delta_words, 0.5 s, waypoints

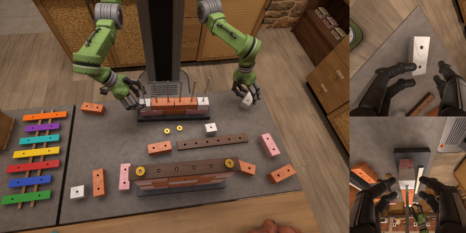R -129 651 431, 54 84 3, -5 0 100, 48, tips 18 -32 146, 18 32 147, -18 32 146, -18 -32 146. L 343 725 519, 22 96 -17, 75 -28 -60, 48, tips 19 73 147, 18 9 132, -18 9 132, -18 69 147. Base. Camera 782, 2 88 48, 100 -2 0

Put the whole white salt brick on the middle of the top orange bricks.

R right 0 open 1t500500500i500501500m500501500r500500500 L left 1 down 32 ccw 1 tipleft 1 open 6t500505499i500500500m500500500r500507499 B500500500
